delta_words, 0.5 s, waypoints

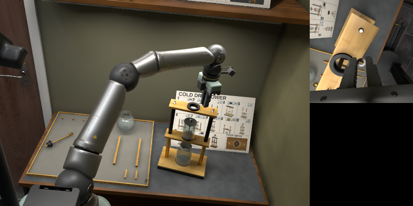R 270 718 1016, 0 100 0, 34 0 -94, 14. Base. Camera 1910, 5 59 81, 100 -8 0

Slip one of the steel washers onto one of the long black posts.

R right 46 down 16 away 13 tipaway 0 close 14 B500500500
